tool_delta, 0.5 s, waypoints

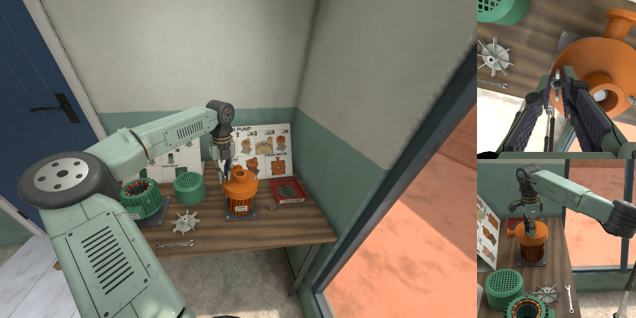R -58 400 486, 0 100 0, 93 0 38, 15. Base. Camera 600, 0 56 83, 100 0 0

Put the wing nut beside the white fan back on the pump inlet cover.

R500500509500500500485 B500500500
